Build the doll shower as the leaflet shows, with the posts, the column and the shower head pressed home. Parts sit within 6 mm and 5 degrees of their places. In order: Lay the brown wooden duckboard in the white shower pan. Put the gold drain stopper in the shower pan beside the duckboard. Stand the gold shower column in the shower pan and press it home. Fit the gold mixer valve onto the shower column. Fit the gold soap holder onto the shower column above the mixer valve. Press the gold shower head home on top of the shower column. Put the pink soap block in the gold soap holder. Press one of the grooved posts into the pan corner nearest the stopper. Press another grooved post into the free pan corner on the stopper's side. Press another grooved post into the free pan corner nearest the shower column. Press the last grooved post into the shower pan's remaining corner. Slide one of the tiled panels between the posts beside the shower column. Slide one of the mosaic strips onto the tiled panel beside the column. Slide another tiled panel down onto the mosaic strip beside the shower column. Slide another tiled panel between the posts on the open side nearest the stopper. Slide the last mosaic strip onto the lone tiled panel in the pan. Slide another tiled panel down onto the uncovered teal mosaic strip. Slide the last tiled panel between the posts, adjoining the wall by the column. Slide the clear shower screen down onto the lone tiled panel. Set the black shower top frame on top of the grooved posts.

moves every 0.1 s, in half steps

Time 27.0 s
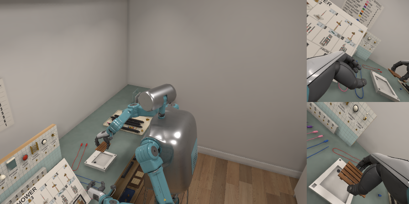C527 R429748553500600500407500536057t515511624i521583626m504583625e477709613 L437755479496526596600500505031t515477625i521430625m504430625e535751436

E561488
E587482
E597480
E586483
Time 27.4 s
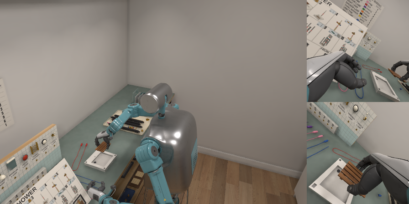C527 R429748553500600500407500536057t515511624i521583626m504583625e477709613 L437755479496526596600500505031t515477625i521430625m504430625e535751436

E556489
hold
hold
hold
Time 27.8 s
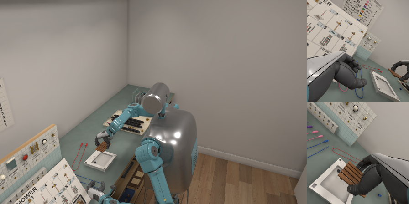C527 R429748553500600500407500536057t515511624i521583626m504583625e477709613 L437755479496526596600500505031t515477625i521430625m504430625e535751436

hold
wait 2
R500508500499500498500
R499516498499500496500
R501530498498500492500
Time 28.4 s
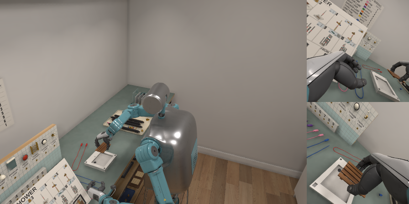C527 R429751553502600499407502536057t515511624i521583626m504583625e477709613 L437755479496526596600500505031t515477625i521430625m504430625e535751436

R501542496496498491500
R501554496495498489500
R499560496495500487500
R501560496495500487500
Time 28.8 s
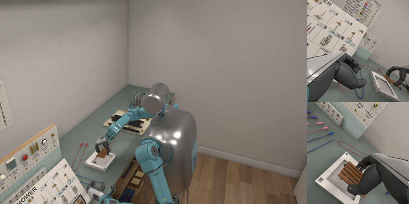C527 R429762552511599496407512535057t515511624i521583626m504583625e478715612 L437755479496526596600500505031t515477625i521430625m504430625e535751436

R503554495495500489500
R501544496496500493500e503514495
R499534498499500496500
R500524500
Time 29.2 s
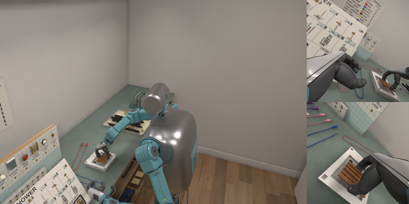C527 R430771551516598494408517534057t515511624i521583626m504583625e479719611 L437755479496526596600500505031t515477625i521430625m504430625e535751436

R500518500
R500512500
R499508498t500514499i499492499m501494498
hold
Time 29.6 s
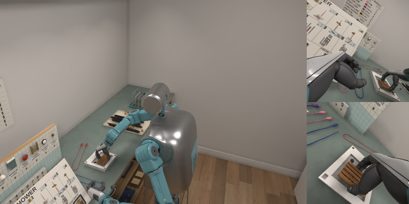C527 R430774551516599494408517534057t515511624i521583625m504583625e480720611 L437755479496526596600500505031t515477625i521430625m504430625e535751436

hold
hold
R500500500
R500502500
hold
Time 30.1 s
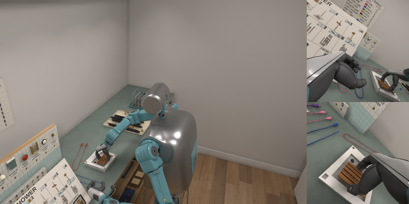C527 R430774551516599494408517534057t515511624i521583625m505583624e480721610 L437755479496526596600500505031t515477625i521430625m504430625e535751436

R501502502
R500502500
R500504500
hold
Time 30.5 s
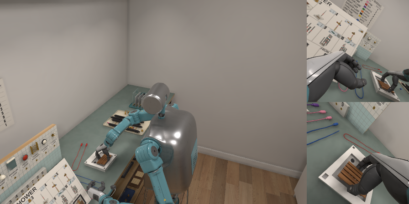C527 R430774551516599494408517534057t515511624i521583625m505583624e480721610 L437755479496526596600500505031t515477625i521430625m504430625e535751436

R500502500
R500502500
R500504500
hold
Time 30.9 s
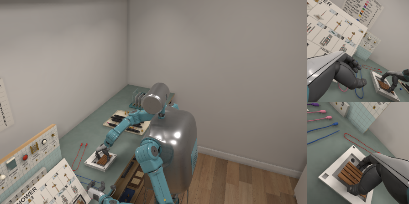C527 R430775551516599494408517534057t515511624i521582625m505583624e480721610 L437755479496526596600500505031t515477625i521430625m504430625e535751436

R500502500
R500504500
hold
R500500500
Rt502514499m500495500
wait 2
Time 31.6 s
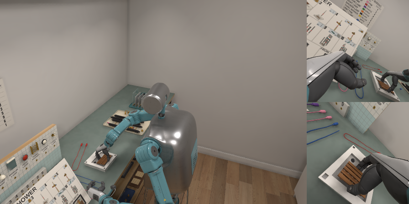C527 R430775551516599494408517534057t515510624i520582625m504583625e480721610 L437755479496526596600500505031t515477625i521430625m504430625e535751436

hold
hold
R501500502t500509500i500496500m500497500
Rt500502500i500499500m500499500
Rt500499500i500501500m500501500
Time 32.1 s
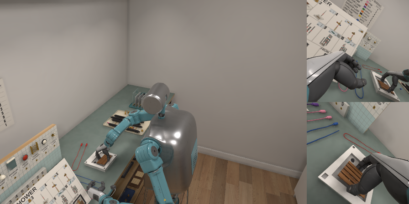C527 R430775551516599494408517534058t516510624i521583625m504583625e480721611 L437755479496526596600500505031t515477625i521430625m504430625e535751436

Rt500499500i500502500m500502500
Ri500501500m500501500
R500500500t500499500i500501500m500501500
Rt500498500i500503500m500502500
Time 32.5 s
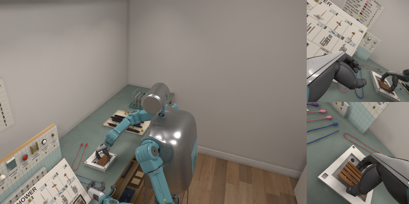C527 R430775551516599494408517534061t516508624i521584625m504584625e480721611 L437755479496526596600500505031t515477625i521430625m504430625e535751436

Rt500498500
R500498500t500497500i500506500m500504500
hold
Ri500503500
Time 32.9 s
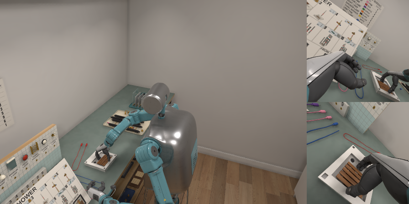C527 R430775551516599494408517534069t516505624i521590625m504588625e480721611 L437755479496526596600500505031t515477625i521430625m504430625e535751436

Ri500499500
Ri500499500m500501500
R500498500
R500496500t500498500i500501500m500502500
R500488500
R500476500t500497500i500503500m500503500
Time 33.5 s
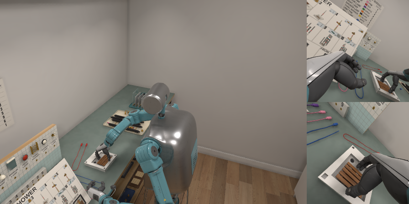C527 R430773551516599494408517534071t516504624i521589625m504590625e480721611 L437755479496526596600500505031t515477625i521430625m504430625e535751436

R500460500
R500448500t500497500i500504500m500504500
R500442500t500497500
R500448500
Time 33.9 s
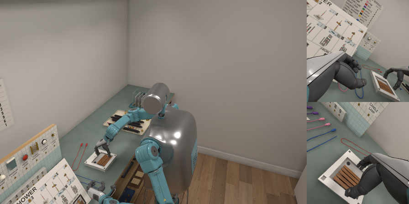C527 R430763552516599494408517535077t516501624i521593625m504593625e478716611 L437755479496526596600500505031t515477625i521430625m504430625e535751436

R500460500
R500474500
hold
hold
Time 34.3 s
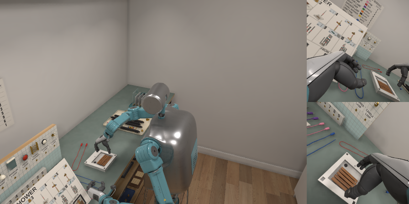C527 R430757551516599494408517534079t515499624i521594625m504594625e477714611 L437755479496526596600500505031t515477625i521430625m504430625e535751436

R500500500
hold
Ri500501500
Rt500498500i499503500m500490499
Rt500494500i497507500m500469488
Rt500491499i496510499m501453464
Rt500491499i496508499m502461457
